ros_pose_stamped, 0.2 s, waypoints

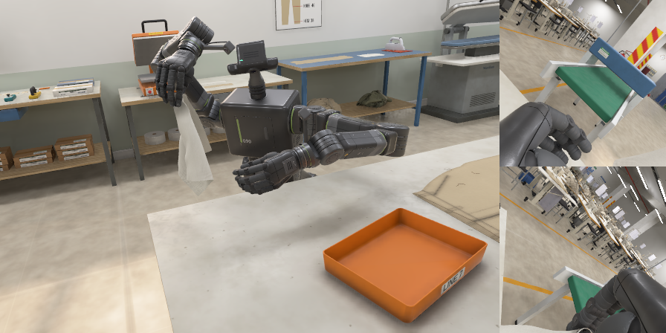R 623 18 1203, 36 -11 -93, 91 24 33, 0, tips 15 41 125, 23 48 125, 6 48 126, -13 47 122, -28 49 109. L 629 193 1036, 9 -96 -26, -100 -9 0, 31, tips 15 -24 125, 21 -70 125, 4 -70 125, -13 -71 121, -27 -72 109. Camera 1380 584 1407, -83 -41 -39, -42 91 -6
right_pose: {position: {x: 0.6229, y: 0.0181, z: 1.2026}, orientation: {x: 0.611, y: 0.768, z: 0.072, w: 0.179}}
right_gripper: {position: 0.0000}
right_thumb: {thumb_x: 0.0146, thumb_y: 0.0412, thumb_z: 0.1248}
right_index: {index_x: 0.0226, index_y: 0.0482, index_z: 0.1250}
right_middle: {middle_x: 0.0060, middle_y: 0.0479, middle_z: 0.1261}
right_ring: {ring_x: -0.0126, ring_y: 0.0466, ring_z: 0.1220}
right_little: {little_x: -0.0280, little_y: 0.0488, little_z: 0.1090}
left_pose: {position: {x: 0.6285, y: 0.1935, z: 1.0358}, orientation: {x: 0.585, y: -0.536, z: 0.450, w: 0.411}}
left_gripper: {position: 0.0312}
left_thumb: {thumb_x: 0.0149, thumb_y: -0.0235, thumb_z: 0.1249}
left_index: {index_x: 0.0208, index_y: -0.0697, index_z: 0.1255}
left_middle: {middle_x: 0.0042, middle_y: -0.0698, middle_z: 0.1253}
left_ring: {ring_x: -0.0129, ring_y: -0.0707, ring_z: 0.1212}
left_little: {little_x: -0.0273, little_y: -0.0725, little_z: 0.1089}

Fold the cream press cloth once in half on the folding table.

right_pose: {position: {x: 0.6209, y: 0.0213, z: 1.2062}, orientation: {x: 0.572, y: 0.783, z: 0.066, w: 0.235}}
right_thumb: {thumb_x: 0.0192, thumb_y: 0.0725, thumb_z: 0.1095}
right_index: {index_x: 0.0188, index_y: 0.0330, index_z: 0.1177}
right_middle: {middle_x: 0.0048, middle_y: 0.0385, middle_z: 0.1209}
right_little: {little_x: -0.0279, little_y: 0.0487, little_z: 0.1090}
left_pose: {position: {x: 0.6286, y: 0.1934, z: 1.0357}, orientation: {x: 0.585, y: -0.536, z: 0.450, w: 0.410}}
left_gripper: {position: 0.0311}
left_thumb: {thumb_x: 0.0150, thumb_y: -0.0236, thumb_z: 0.1249}
left_index: {index_x: 0.0208, index_y: -0.0699, index_z: 0.1255}
left_middle: {middle_x: 0.0040, middle_y: -0.0692, middle_z: 0.1252}
left_ring: {ring_x: -0.0124, ring_y: -0.0702, ring_z: 0.1216}
left_little: {little_x: -0.0272, little_y: -0.0726, little_z: 0.1088}
